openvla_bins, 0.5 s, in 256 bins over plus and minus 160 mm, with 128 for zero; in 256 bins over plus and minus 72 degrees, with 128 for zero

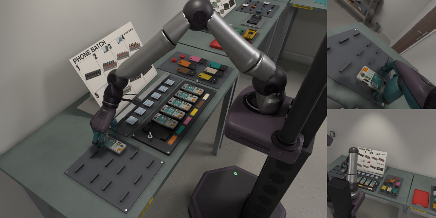R -211 117 944, -1 74 67, -52 57 -64, 55, tips 15 12 124, 24 82 125, 6 82 125, -10 41 66, -21 39 60. Camera 737, 0 -75 -67

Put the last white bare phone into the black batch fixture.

127 131 131 128 128 128 148 128 128 128 128 128 128 128 128 128 128 128 128 128 128 128
